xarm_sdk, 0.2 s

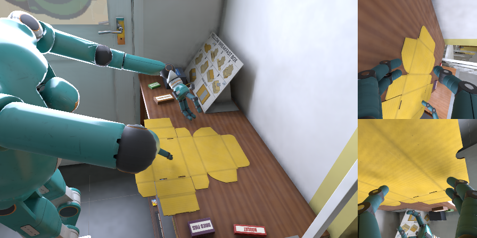R 439 2 795, 34 47 -82, -82 57 -1, 110, tips 0 -64 145, 12 63 147, -12 63 147. L 649 181 835, 42 -73 -54, 19 -51 84, 60, tips 0 40 146, 12 -37 147, -12 -37 147. Base. Camera 302 -723 1533, 23 76 -61, 97 -23 8
right.set_servo_cartesian([438.8, 1.7, 795.0, -179.0, 35.3, -124.3])
right.set_gripper_position(741)
right.move_thumb(0.0, -64.1, 145.4)
right.move_index(11.5, 62.9, 146.9)
right.move_middle(-11.5, 62.8, 146.8)
left.set_servo_cartesian([649.5, 181.0, 835.0, 122.7, -4.2, 27.3])
left.set_gripper_position(405)
left.move_thumb(0.0, 39.7, 145.8)
left.move_index(11.5, -37.5, 146.5)
left.move_middle(-11.5, -37.5, 146.5)
base.move(0.0, 0.0, 0.0)

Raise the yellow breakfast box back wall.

right.set_servo_cartesian([438.1, 2.9, 783.5, -174.5, 38.0, -121.6])
right.set_gripper_position(746)
right.move_thumb(0.0, -64.0, 145.4)
right.move_index(11.5, 62.4, 146.5)
right.move_middle(-11.5, 62.6, 146.5)
left.set_servo_cartesian([657.1, 184.0, 827.2, 122.8, -4.3, 27.3])
left.move_thumb(0.0, 39.4, 145.8)
left.move_index(11.5, -37.8, 146.5)
left.move_middle(-11.5, -37.8, 146.5)
base.move(-0.1, 0.0, 0.0)
